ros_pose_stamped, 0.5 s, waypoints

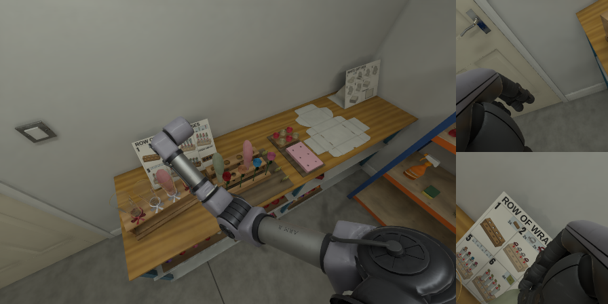R 686 -247 359, -1 -1 -100, 99 -17 -1, 0, tips 16 39 124, 21 50 125, 5 51 125, -12 43 56, -28 40 51. L 476 359 253, 0 0 -100, -100 0 0, 96, tips 15 12 123, 26 -105 124, 5 -106 125, -16 -106 122, -40 -102 103. Base. Head -48 52. Camera 210 -56 944, 41 -46 -79, -74 -67 0
right_pose: {position: {x: 0.6865, y: -0.2471, z: 0.3591}, orientation: {x: 0.765, y: 0.644, z: -0.006, w: 0.001}}
right_gripper: {position: 0.0000}
right_thumb: {thumb_x: 0.0156, thumb_y: 0.0388, thumb_z: 0.1241}
right_index: {index_x: 0.0207, index_y: 0.0503, index_z: 0.1251}
right_middle: {middle_x: 0.0050, middle_y: 0.0506, middle_z: 0.1247}
right_ring: {ring_x: -0.0118, ring_y: 0.0431, ring_z: 0.0560}
right_little: {little_x: -0.0278, little_y: 0.0404, little_z: 0.0506}
left_pose: {position: {x: 0.4755, y: 0.3588, z: 0.2531}, orientation: {x: 0.707, y: -0.707, z: 0.000, w: 0.000}}
left_gripper: {position: 0.0960}
left_thumb: {thumb_x: 0.0150, thumb_y: 0.0120, thumb_z: 0.1231}
left_index: {index_x: 0.0259, index_y: -0.1054, index_z: 0.1244}
left_middle: {middle_x: 0.0050, middle_y: -0.1062, middle_z: 0.1253}
left_ring: {ring_x: -0.0161, ring_y: -0.1063, ring_z: 0.1217}
left_little: {little_x: -0.0397, little_y: -0.1020, little_z: 0.1032}
base: {forward: 0.0000, left: 0.0000, turn_left: 0.000}
head: {pan: -0.839, tilt: 0.908}

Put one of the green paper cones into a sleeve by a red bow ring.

right_pose: {position: {x: 0.6870, y: -0.2476, z: 0.3477}, orientation: {x: 0.766, y: 0.643, z: -0.005, w: 0.001}}
right_gripper: {position: 0.0002}
right_thumb: {thumb_x: 0.0162, thumb_y: 0.0481, thumb_z: 0.1211}
right_index: {index_x: 0.0197, index_y: 0.0444, index_z: 0.1229}
right_middle: {middle_x: 0.0050, middle_y: 0.0477, middle_z: 0.1227}
right_ring: {ring_x: -0.0116, ring_y: 0.0427, ring_z: 0.0560}
right_little: {little_x: -0.0276, little_y: 0.0404, little_z: 0.0506}
left_pose: {position: {x: 0.4757, y: 0.3588, z: 0.2532}, orientation: {x: 0.707, y: -0.707, z: 0.000, w: 0.000}}
base: {forward: 0.0002, left: 0.0004, turn_left: 0.000}
